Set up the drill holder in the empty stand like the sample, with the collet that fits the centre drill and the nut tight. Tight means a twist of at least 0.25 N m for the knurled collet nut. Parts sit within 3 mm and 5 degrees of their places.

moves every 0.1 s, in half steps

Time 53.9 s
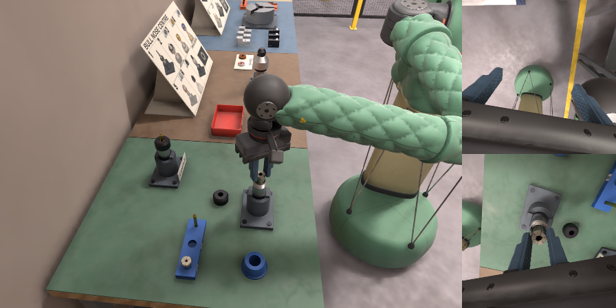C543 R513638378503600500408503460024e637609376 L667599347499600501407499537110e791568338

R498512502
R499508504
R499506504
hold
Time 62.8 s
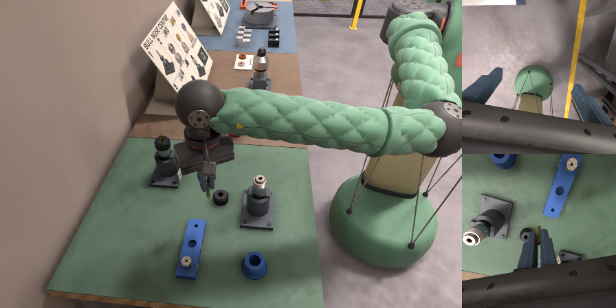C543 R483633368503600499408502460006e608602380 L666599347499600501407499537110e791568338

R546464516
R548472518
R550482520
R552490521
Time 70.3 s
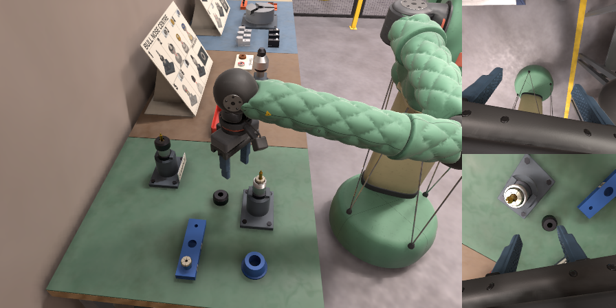C543 R497639384503600501434503425056e622610377 L667599347499600501407499537110e791568338

R471538509498470500500
R473544509500470500500
R477550508500472500500
R479552508500474500500
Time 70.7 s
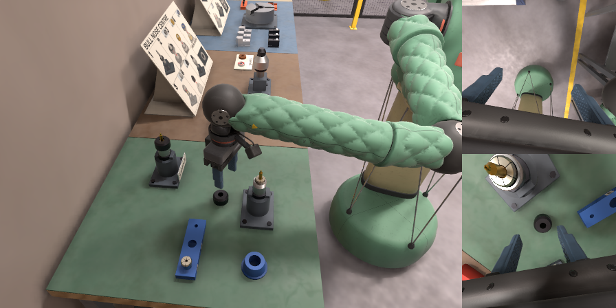C543 R491649385503600502452503412056e617615379 L666599347499600501407499537110e791568338

R483546505500480500500
R487542504500484500500
R492534503498486500500
R494522503498490500500
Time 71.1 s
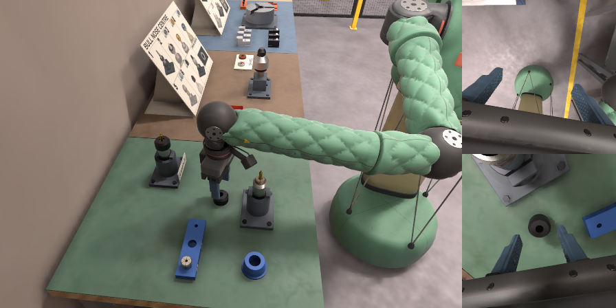C543 R488659385503600502465503406056e614620380 L666599347499600501407499537110e791568338

R498510502
hold
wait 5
R500496502
hold
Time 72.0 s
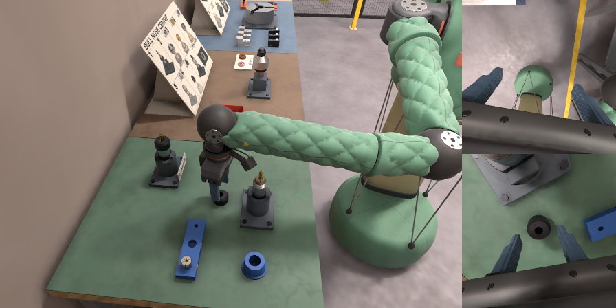C543 R488660385503600502466502406056e614621380 L666599347499600501407499537110e791568338

hold
R500498502
hold
R500502502
R500508502
R500512502
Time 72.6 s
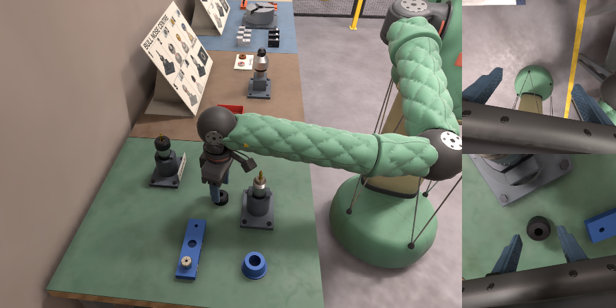C543 R488662385503600502466502406056e614621380 L666599347499600501407499537110e791568338

R500516502
R500520502
R500522502500500500497
R501522504
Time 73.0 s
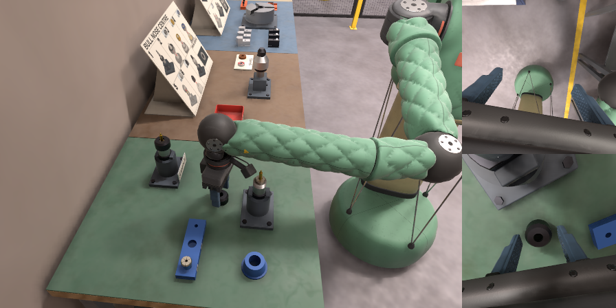C543 R488667385503600502466503406055e615624381 L666599347499600501407499537110e791568338

R501520504
R500514502
R500510500
R500504502
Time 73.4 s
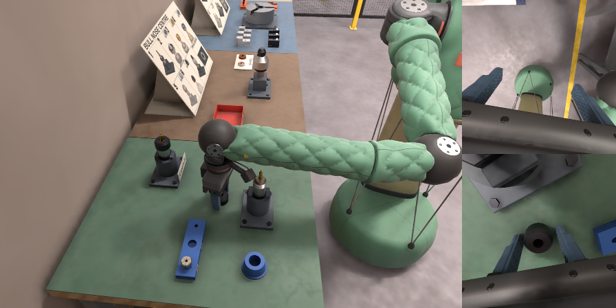C543 R488670385503600502466503406053e615626381 L666599347499600501407499537110e791568338

hold
R500498502500500500460
R500498502500500500460
R500498502500500500460
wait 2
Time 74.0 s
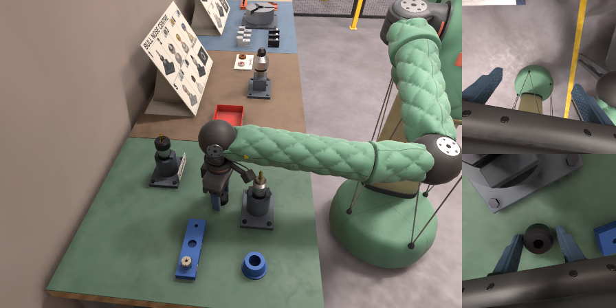C543 R488670385502600502466503406053e615626381 L666599347499600501407499537110e791568338

hold
R500496502500500500460
R500496502500500500490
R500496502500500500490
R500496502500500500490
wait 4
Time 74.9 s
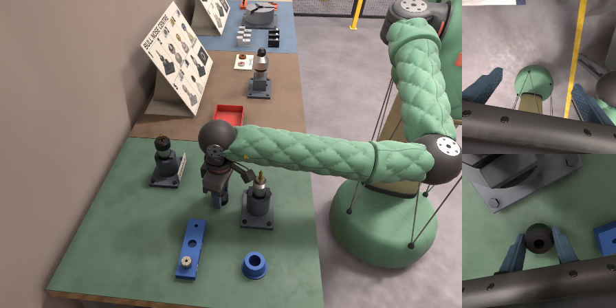C543 R488670385503600502466503406041e615626381 L666599347499600501407499537110e791568338

R501490504
R501480504500498500500
R500468502500494500500e490498502
R500460502500488500500e490496502
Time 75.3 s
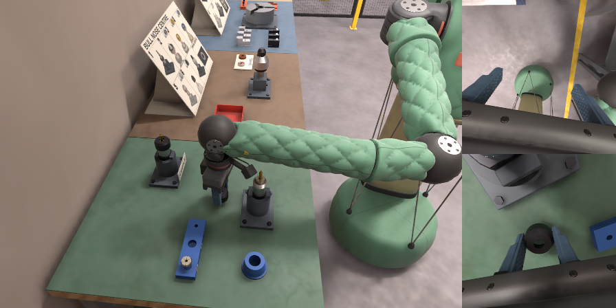C543 R488666385502600502469503405041e615625381 L666599347499600501407499537110e791568338

R500454502500482500500
R500448502500478500500
R500448502500472500500
R500450502498468500500
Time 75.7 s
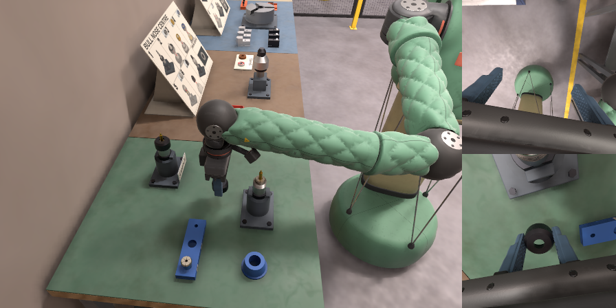C543 R488656385502600503488503401041e614621380 L666599347499600501407499537110e791568338

R500454502500466500500
R501458504500464500500
R501460504500464500500
R502462502500464500500
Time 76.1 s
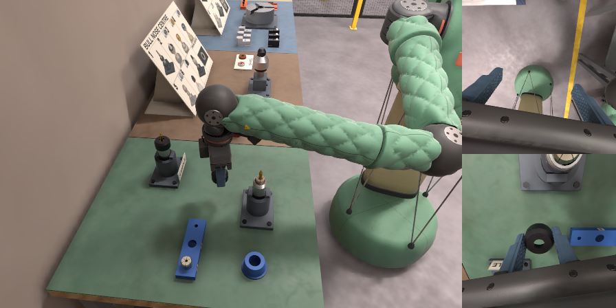C543 R489647384501600503514503401041e613617380 L666599347499600501407499537110e791568338

R502466502500464500500e498478498
R504468501500464500500e503462495
R506468501500464500500e501466496
R508470499500464500500
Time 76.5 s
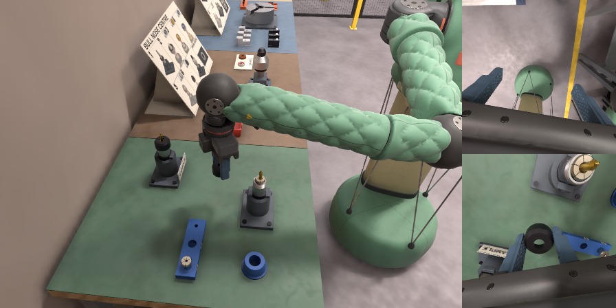C543 R490641384500600503541503409041e614610379 L666599347499600501407499537110e791568338

R510472498500464500500
R510472498500464500500
R510476498500464500500
R510478498500464498500
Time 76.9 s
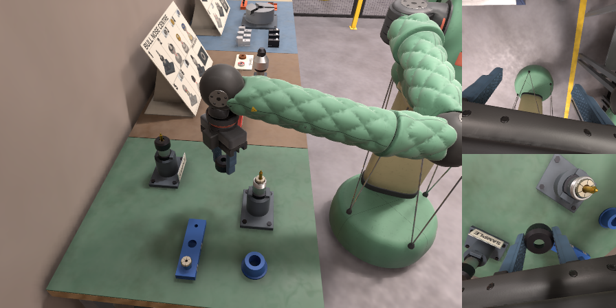C543 R493636382499600503564503423041e616608379 L666599347499600501407499537110e791568338

R510478498500464498500e504476497
R510480498500464500500e513464496
R512482498500464500500e511474496
R514484498500464500500 Le493510495
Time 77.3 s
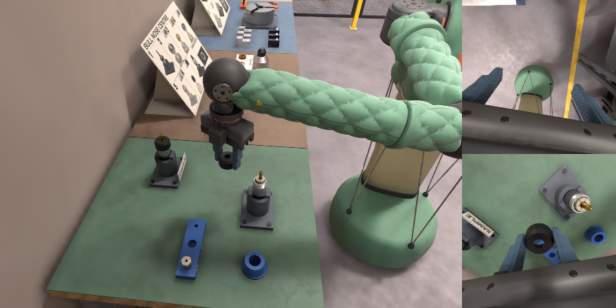C543 R495633382499600503583502444041e618601378 L666600347499600500407499537110e791568339

R514488498500464500500e506504499
R511484496500464500500
R514496500500464500500
R516492497500464500500
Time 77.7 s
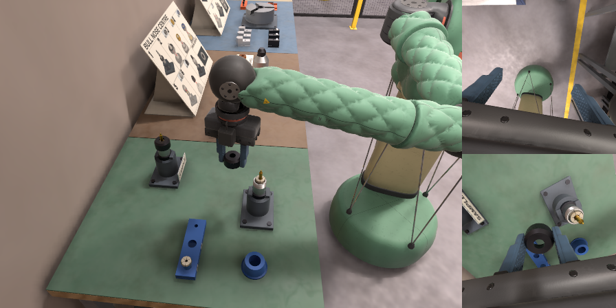C543 R499631380498600503595503468041e621601377 L666599347499600501407499537110e791568338

R518492497500464500500
R520492497500464500500
R519492495500464500500
R519492495500464498500
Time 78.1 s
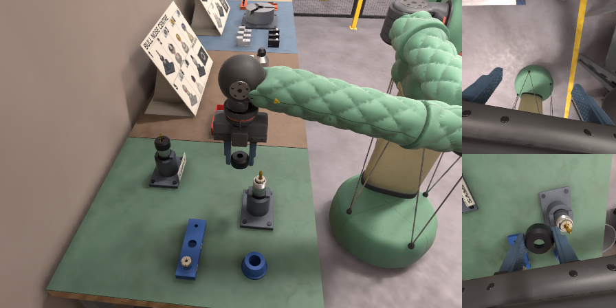C543 R504630379497600502600503495041e625601376 L667599347499600501407499537110e791568338

R519494495500464498500
R519494495500464500500
R519494495500464500500
R519494495500464500500
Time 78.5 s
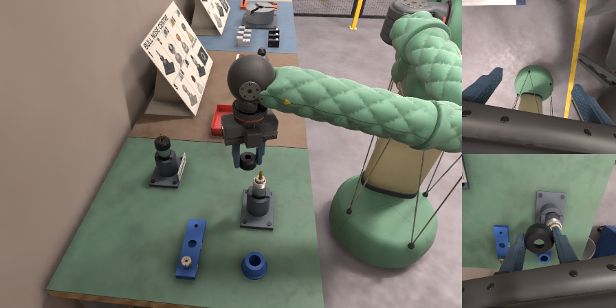C543 R509629377497600501597502522041e629601376 L667599347499600501407499537110e791568338

R518496497500464500500
R516498497500464500500
R514498498500464500500
R512498498500464498500
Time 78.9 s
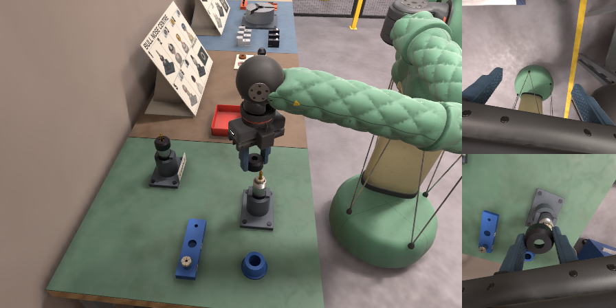C543 R513629377497600501588503548041e633602376 L667599347499600501407499537110e791568338

R512500498500464498500
R512500500500466500500
R512500500500468500500
R510500498500470500500
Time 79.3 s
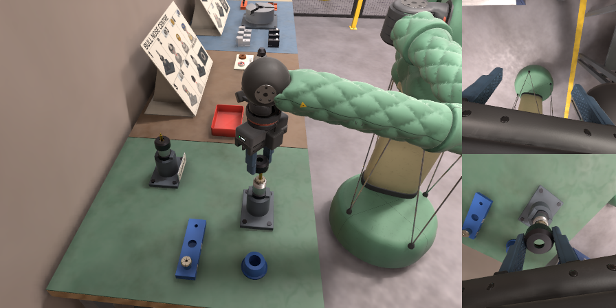C543 R515630376497600500573502569041e636602375 L667599347499600501407499537110e791568338

R506500499500476500500
R504500501500484500500
R502498502500492500500
R500498502
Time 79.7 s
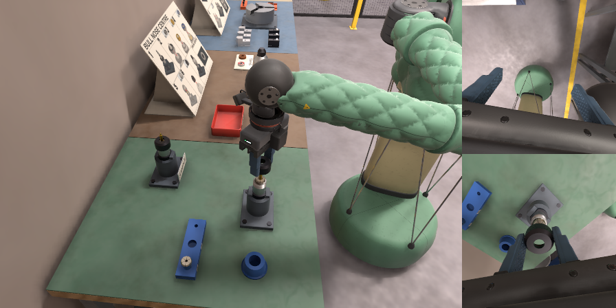C543 R517630376497600500565502576041e637603375 L667599347499600501407499537110e791568338

hold
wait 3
R497498505
hold
hold
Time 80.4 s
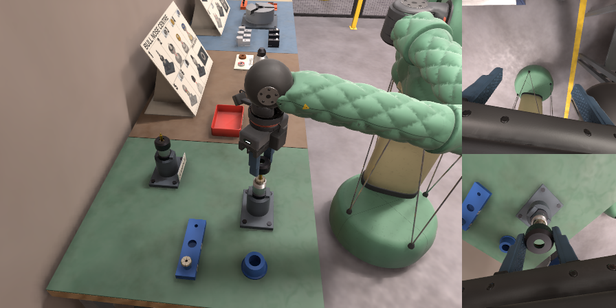C543 R516630376497600500565502576041e637603375 L667599347499600501407499537110e791568338

hold
R501500504
R499504504
R499510504
R499514504
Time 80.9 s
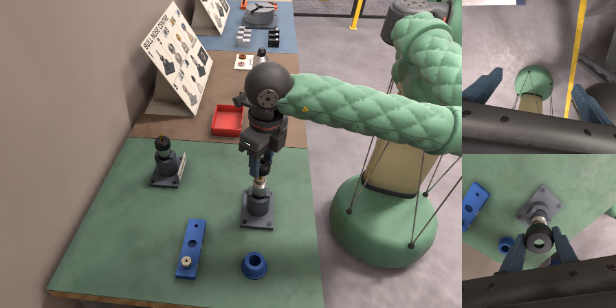C543 R516632376497600500565502576041e637604375 L667599347499600501407499537110e791568338

R498516502
R498516502
R498518502
R499516504
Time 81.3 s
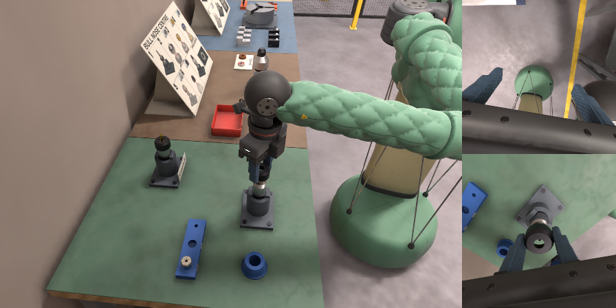C543 R516637376497600500565502576041e637606375 L667599347499600501407499537110e791568338

R499516504
R498514502
R500512502
R500508502
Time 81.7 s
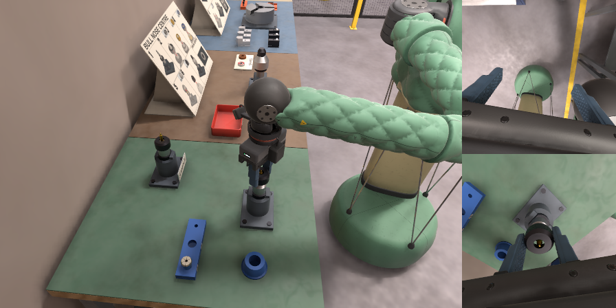C543 R516640376497600500565502576041e638608375 L667599347499600501407499537110e791568338

hold
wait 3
R499500504
hold
R498502502
